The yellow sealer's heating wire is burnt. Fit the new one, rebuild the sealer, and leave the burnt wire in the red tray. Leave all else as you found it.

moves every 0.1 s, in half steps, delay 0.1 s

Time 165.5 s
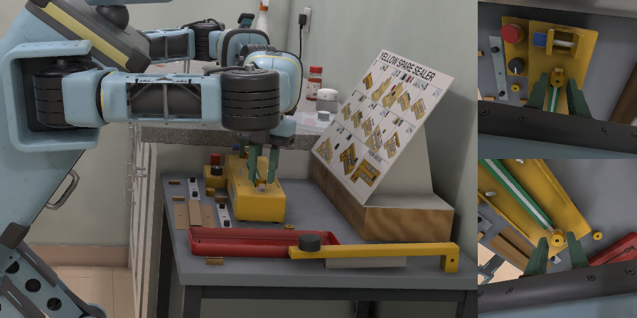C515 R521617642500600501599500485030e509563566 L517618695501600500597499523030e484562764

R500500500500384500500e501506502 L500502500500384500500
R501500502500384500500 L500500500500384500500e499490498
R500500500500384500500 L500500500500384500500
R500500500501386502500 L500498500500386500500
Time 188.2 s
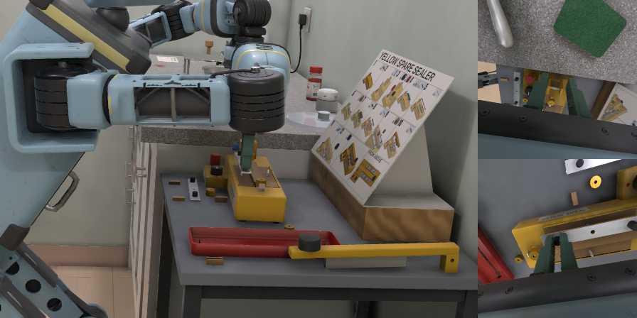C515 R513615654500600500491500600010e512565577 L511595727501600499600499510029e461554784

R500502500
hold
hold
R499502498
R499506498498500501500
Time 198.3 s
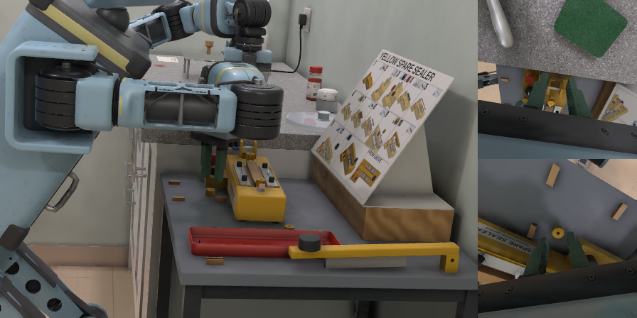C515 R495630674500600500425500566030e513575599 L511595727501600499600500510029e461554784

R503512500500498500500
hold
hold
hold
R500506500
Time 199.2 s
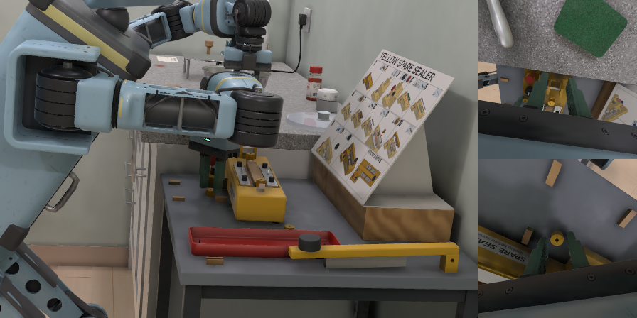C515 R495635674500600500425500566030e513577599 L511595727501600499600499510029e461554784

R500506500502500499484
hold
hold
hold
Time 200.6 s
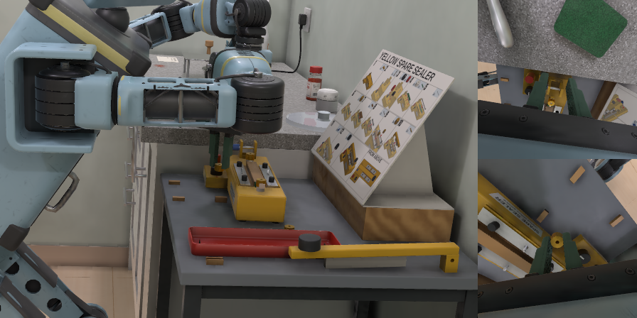C515 R502617671500600501406500534019e513568595 L511595727501600499600499510029e461554784

R557478475500462500500
R540498483499478498500
R519508492499490498500
R506510498
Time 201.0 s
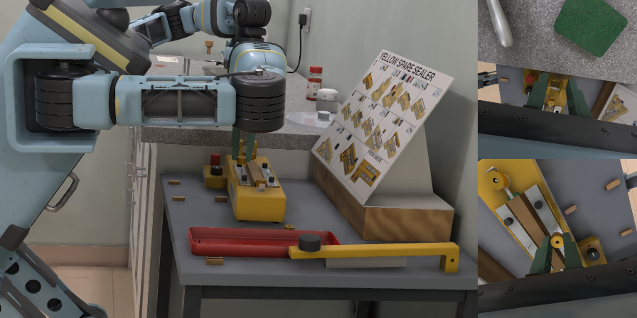C515 R511614668500600501401500515019e513567591 L511595727501600499600499510029e461554784

hold
hold
hold
R500504500
R500506500
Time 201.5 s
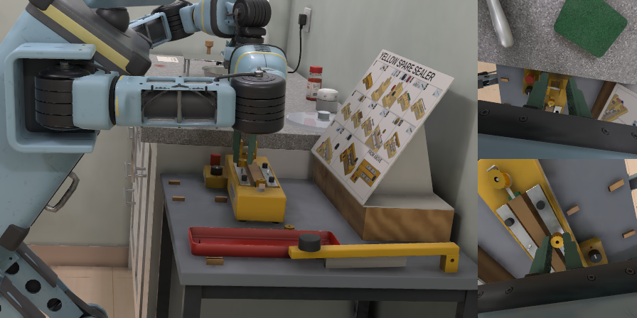C515 R512615668500600501401500515019e513568591 L511595727501600499600499510029e461554784

R500508500
R500508500
R500506500
R500504500
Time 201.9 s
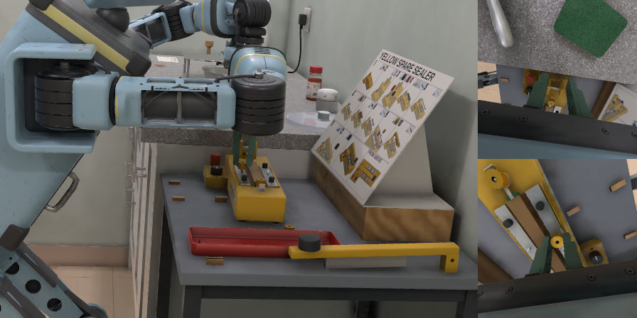C515 R512617667500600501401500515019e514569591 L511595727501600499600499510029e461554784

hold
hold
hold
R501504502
R501506502
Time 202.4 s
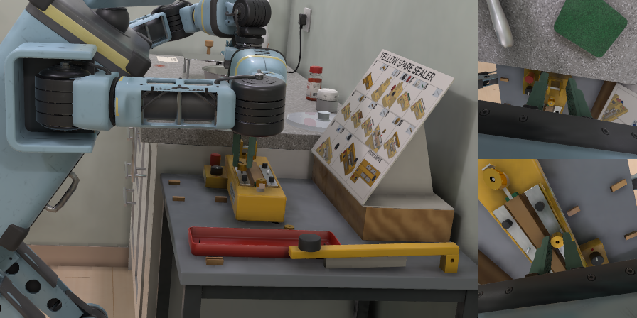C515 R512617667500600501401500515019e514569591 L511595727501600499600499510029e461554784

R500508500
R500506500500508500500
R500502500501546502500
R500502500500588500500e500492503
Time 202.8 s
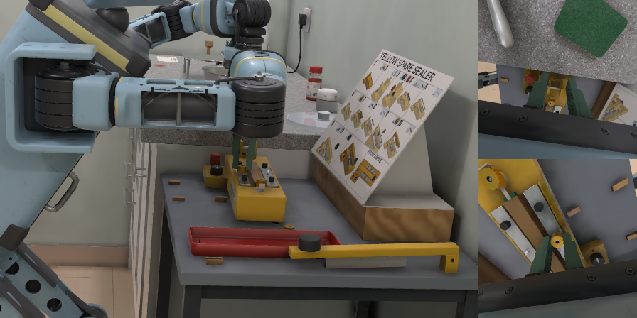C515 R512618668500600501402500521019e514570590 L511595727501600499600499510029e461554784

R500502500500610500500
R500502500500614500500
R500502500500614500500
R500502500501614502500
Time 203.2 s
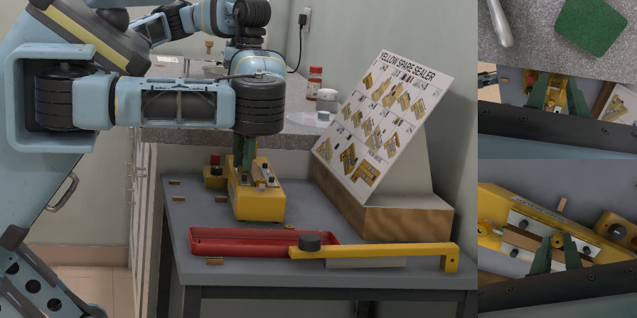C515 R512619668500600501448499585019e514569591 L511595727501600499600499510029e461554784

R500502500501612502500e499492496
R500502500500612500500
R500502500500614500500
R500502500500614500500
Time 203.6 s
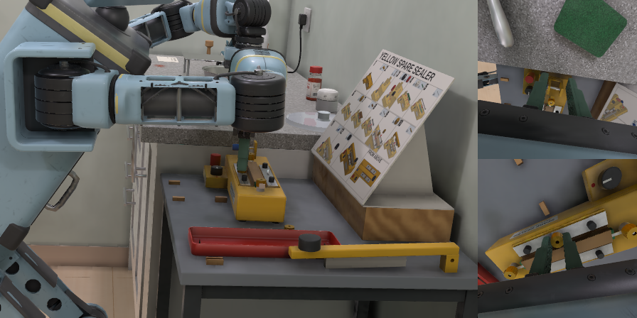C515 R512619668500600501530499595019e513567590 L511595727501600499600499510029e461554784

R500502500500612500500e500492500
R500502500501614502500
R500502500501616502500
R500502500498616501500
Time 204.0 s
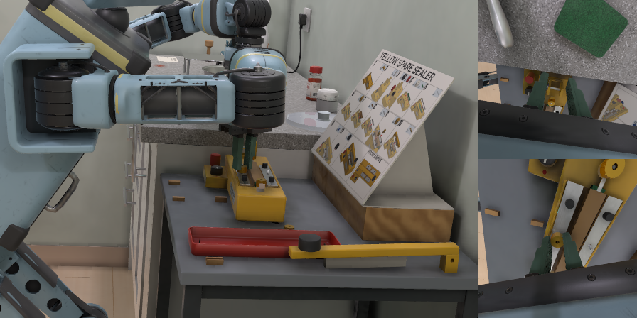C515 R512619668500600501587499549019e513566590 L511595727501600499600500510029e461554784

R500502500498616501500e499488498
R500502500500616500500
R500502500500614500500
R500502500500616500500
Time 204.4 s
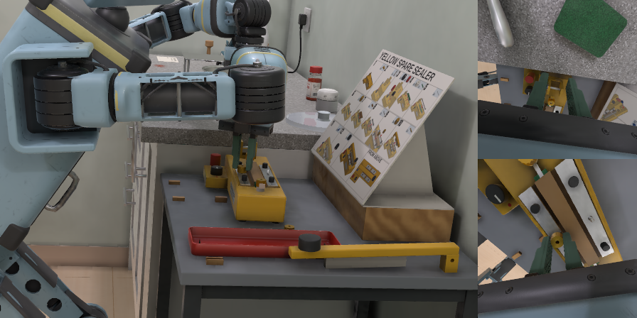C515 R512619668500600501594500465019e513564590 L511595727501600499600499510029e461554784

R500502500500618500500
R500502500500616500500e498486501
R500502500500612500500
R500502500500612500500
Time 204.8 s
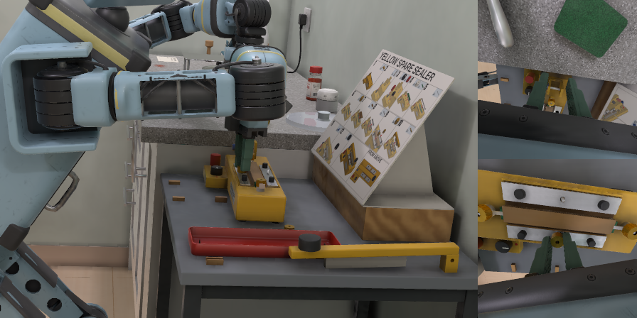C515 R512619668500600501533501406019e513562590 L511595727501600499600500510029e461554784

R500502500498614501500
R500502500498616501500
R502502499500606500500e497486500
R502502499500564500500
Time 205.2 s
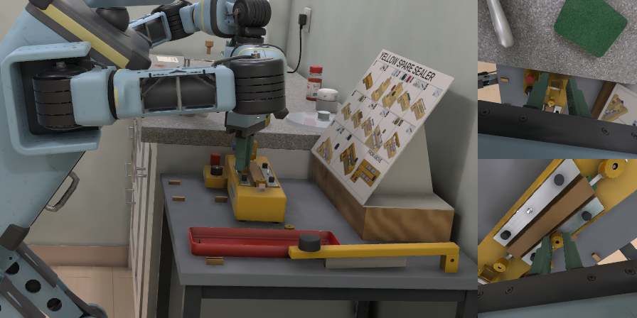C515 R512619668500600501450501413019e513560591 L511595727501600499600499510029e461554784

R502502499500522500500
hold
hold
R500502500500448500514
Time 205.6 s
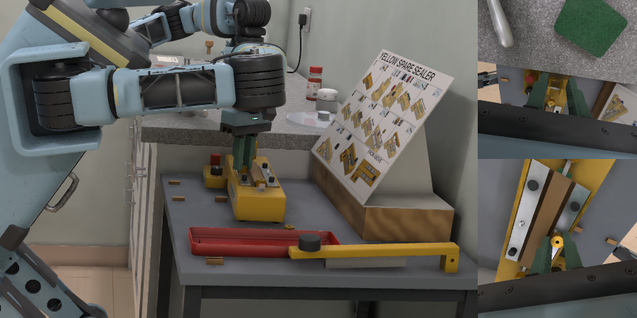C515 R511619668500600501427501431019e512559591 L511595727501600499600499510029e461554784

R500502500500398500511
R500502500500382500500
R501500502500382500500
R500500500500382500500
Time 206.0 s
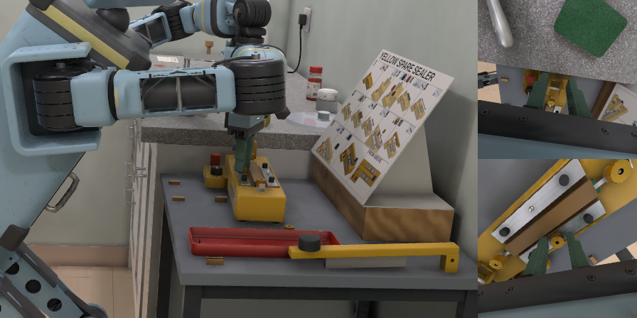C515 R512619668500600501488501401030e513562591 L511595727501600499600499510029e461554784

R500500500502384499500e501506494
R500500500502384499500
R500500500500384500500
R500500500500384500500
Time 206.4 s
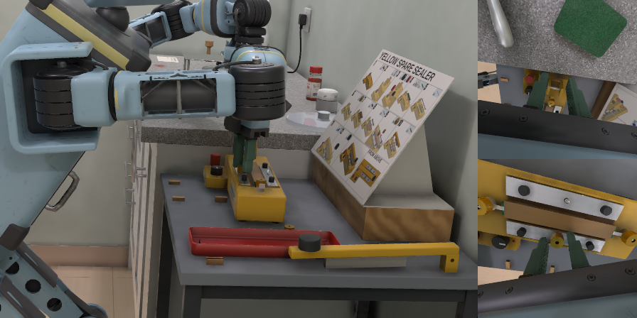C515 R512619668500600501569501428030e513564590 L511595727501600499600499510029e461554784

R500500500500386500500
R500500500500386500500
R500500500500386500500
R500500500500386500500e500502497
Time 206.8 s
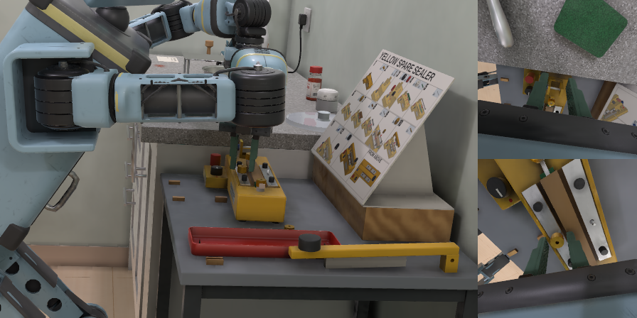C515 R512619668500600501600500506030e513566590 L511595727501600499600499510029e461554784

R500500500500384500500
R500500500500382500500
R501500502502384499500
R500500500500388500500
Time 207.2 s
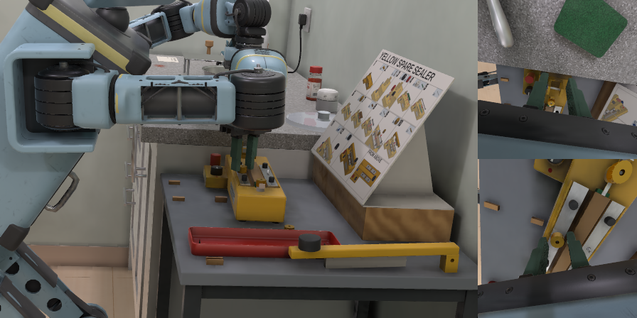C515 R512619668500600501568499574030e513567590 L511595727501600499600499510029e461554784

R499500498500388500500
R500500500500386500500
R500500500500388500500e500498500
R498500501500388500500
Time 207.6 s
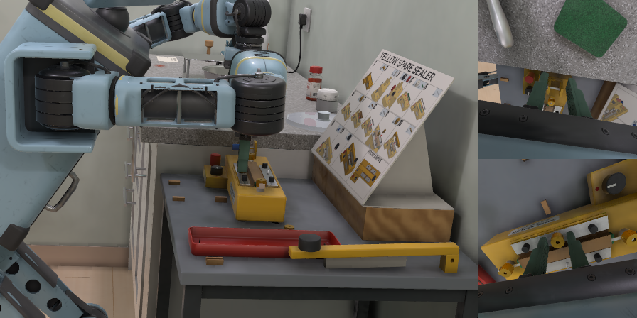C515 R512619667500600501478499598030e513569590 L511595727501600499600499510029e461554784

R500500500500388500500
R500500500500386500500
R500500500500386500500
R500500500500414500492
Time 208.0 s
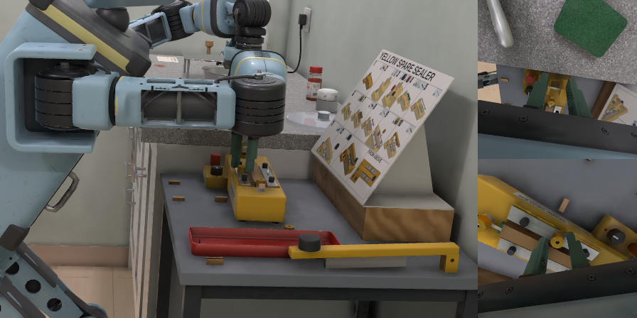C515 R512619668500600501418499557030e514569590 L511595727501600499600499510029e461554784

R500500500500500500500
R500500500500578500484
R500500500500610500500e500490503
R500500500500614500500
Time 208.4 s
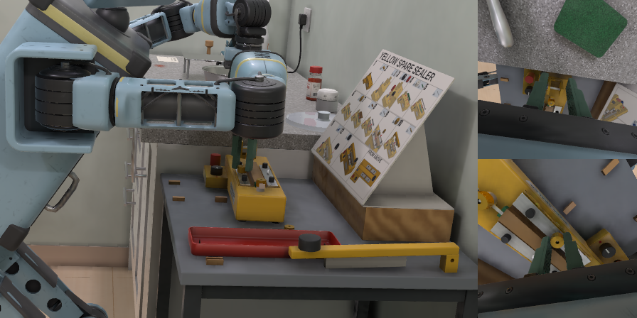C515 R512619668500600501414499550020e514570590 L511595727501600499600499510029e461554784

R500500500500614500500
R500500500500614500500
R500500500500614500500
R500500500498614501500e499490498
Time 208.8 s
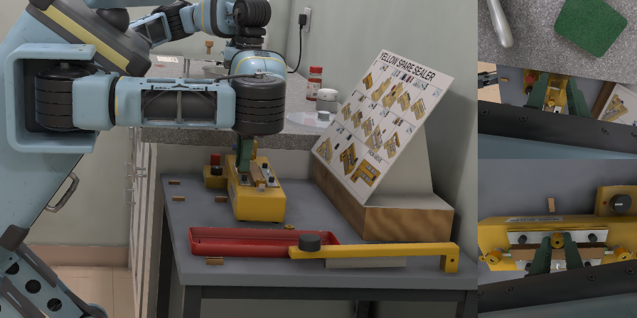C515 R512619668500600501492499600020e514569590 L511595727501600499600499510029e461554784

R500500500498614501500
R500500500500614500500
R500500500500616500500
R500500500500616500500e500490503
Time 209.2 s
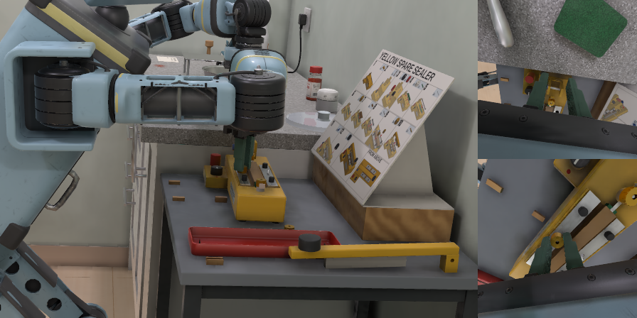C515 R512619668500600501562499578020e513567590 L511595727501600499600500510029e460554784

R500500500500616500500
R500500500500616500500
R500500500500612500500
R500500500500612500500e499488498
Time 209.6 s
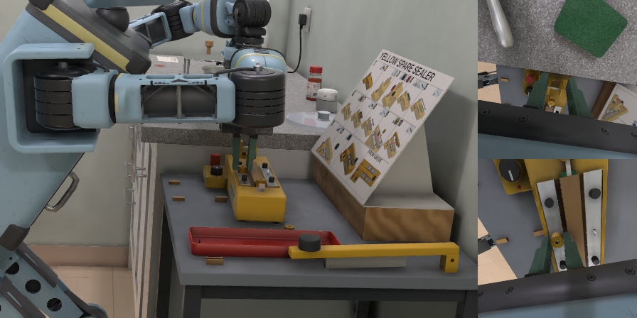C515 R512619668500600501600500502020e513566590 L511595727501600499600499510029e461554784

R500500500500614500500
R500500500500618500500
R500500500500618500500
R500500500501616502500e499488498
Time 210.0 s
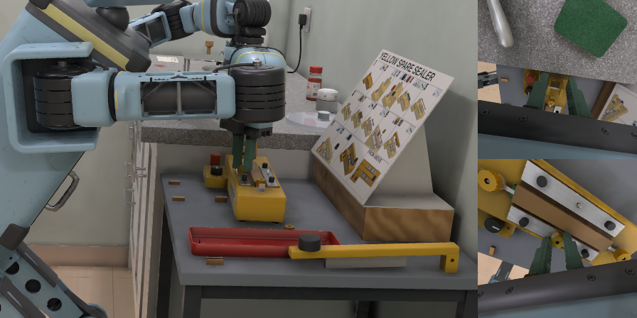C515 R512619668500600501567501426020e513564590 L511595727501600499600499510029e461554784

R500500500501616502500
R502500499498616501500
R502500499498618501500
R502500499500620500500
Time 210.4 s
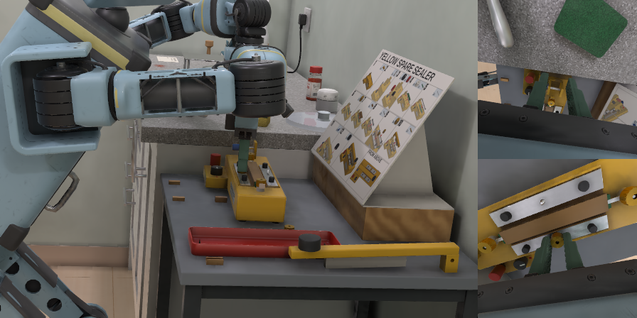C515 R511619668500600501476501403020e513561590 L511595727501600499600499510029e461554784

R502500499500598500500e497484503
R502500499500550500500
hold
hold
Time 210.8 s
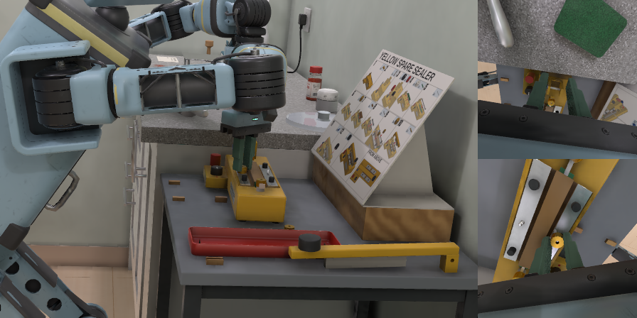C515 R511619668500600501428501431020e512559590 L511595727501600499600499510029e460554784

hold
R502500499500450500514
R502500499499400498510
R500500500500382500500
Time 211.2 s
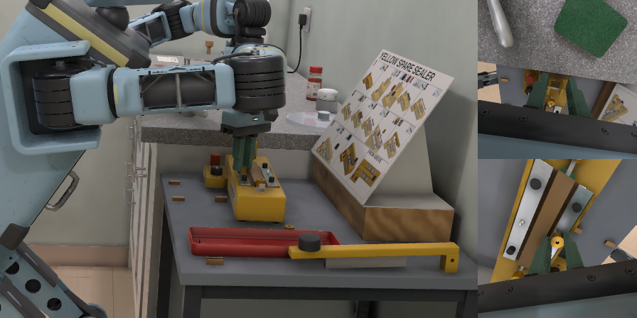C515 R512619668500600501438501421027e513560590 L511595727501600499600499510029e461554784

R498500501500380500500
R500500500500384500500
R498500501502386499500
R500500500502384499500
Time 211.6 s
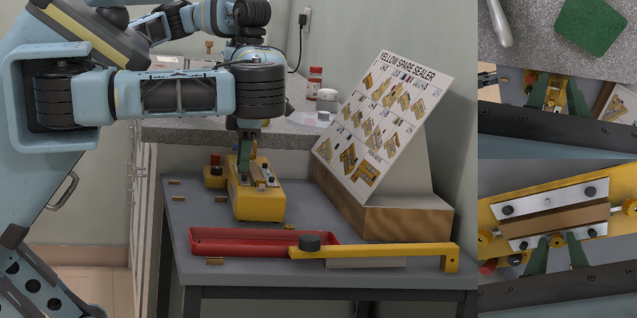C515 R512619668500600501522501402030e513563590 L511595727501600499600499510029e461554784

R500500500500384500500
R500500500500384500500e500500500
R498500501500384500500
R500500500500386500500
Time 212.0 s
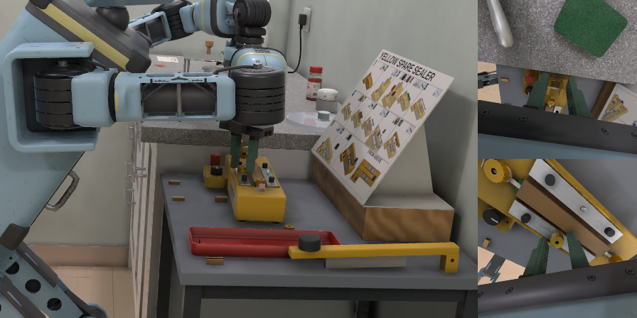C515 R512619667500600501593500464030e513564590 L511595727501600499600499510029e460554784

R500500500500388500500
R500500500500386500500
R500500500500382500500
R501500502502384499500
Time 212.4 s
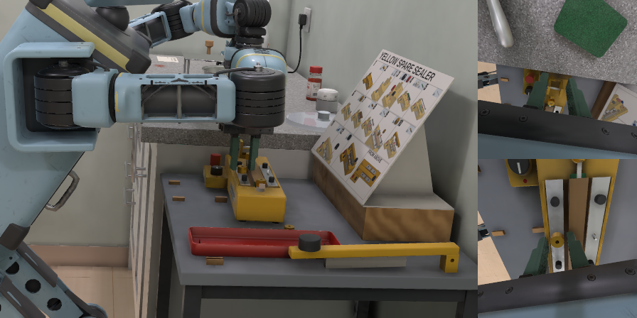C515 R512619668500600501593500537030e513566590 L511595727501600499600499510029e460554784

R500500500502386499500
R500500500500386500500
R500500500500386500500
R500500500500386500500
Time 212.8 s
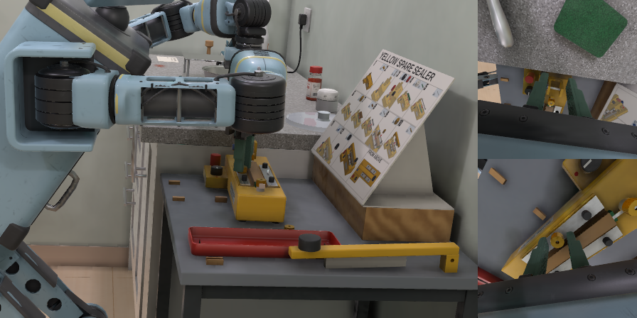C515 R512619668500600501532499595030e513568590 L511595727501600499600499510029e460554784

R500500500500388500500e500498497
R500500500500388500500
R500500500500386500500
R500498500500386500500
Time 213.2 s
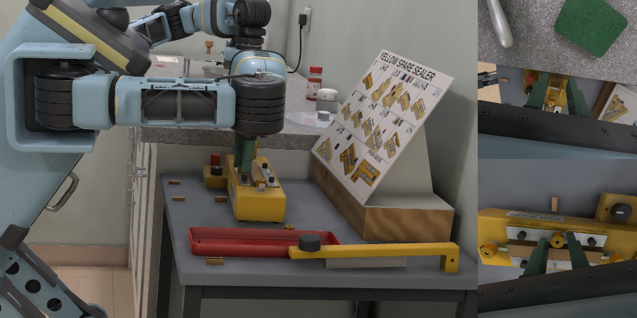C515 R512619668500600501440499580030e514569590 L511595727501600499600499510029e461554784

R500500500500388500500
R500500500499416498492
R500500500499498498500
R500500500500578500490
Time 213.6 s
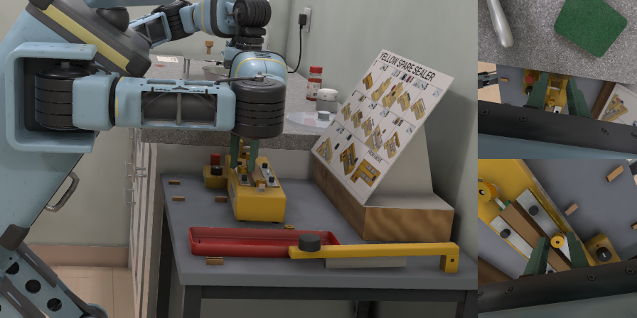C515 R512619668500600501404500526022e514570591 L511595727501600499600499510029e461554784

R500500500500610500500e500494500
R500500500500614500500
R500500500500614500500
R500500500500614500500e499490496
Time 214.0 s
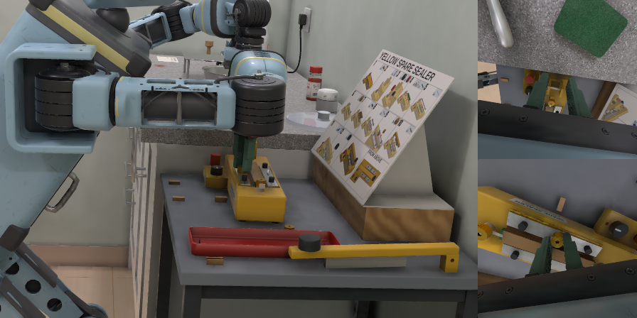C515 R512619668500600501443499582019e514569591 L511595727501600499600500510029e461554784

R500500500500612500500
R500500500500614500500
R500500500500614500500
R500500500500614500500
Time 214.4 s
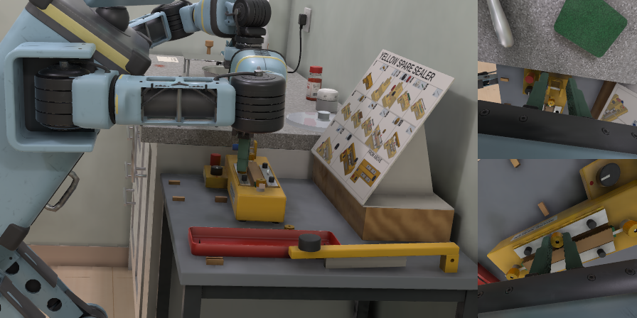C515 R512619668500600501524499597019e513568590 L511595727501600499600499510029e461554784

R500500500500614500500e499490496
R500500500500616500500
R500500500500616500500
R500500500500614500500
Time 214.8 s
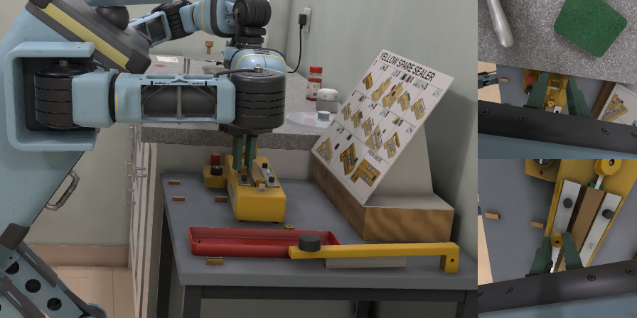C515 R512619668500600501590499544019e513566590 L511595727501600499600499510029e460553784

R500500500500614500500e500492500
R500500500500614500500
R500500500500614500500
R500500500500616500500e498486501
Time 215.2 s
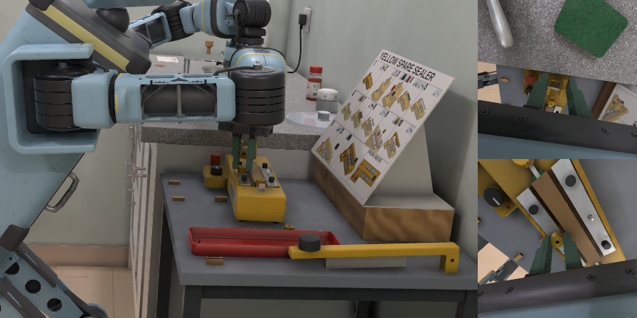C515 R512619668500600501588500452019e513565590 L511595727501600499600499510029e461554784

R500500500500618500500
R500500500500616500500
R502500499500614500500
R502500499500618500500e498488501
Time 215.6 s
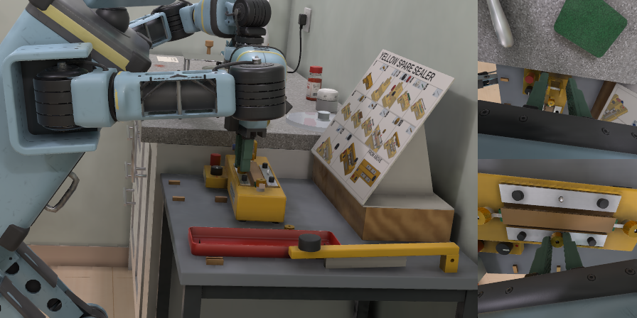C515 R511619668500600501530501405019e513563590 L511595727501600499600499510029e461554784

R502500499500618500500
R502500499500618500500
R502500499500598500500
R502500499500550500500
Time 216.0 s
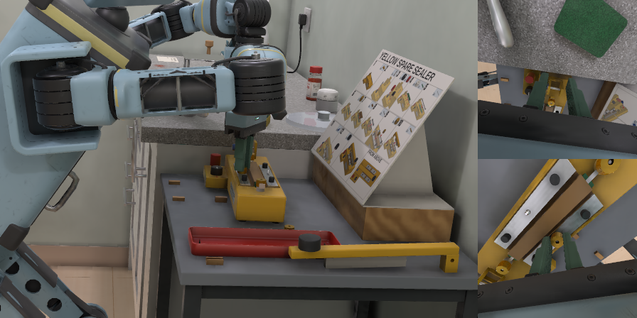C515 R511619668500600501445501416019e513561590 L511595727501600499600499510029e461554784

R502500499500514500500
hold
hold
R502500499500450500514e500498500
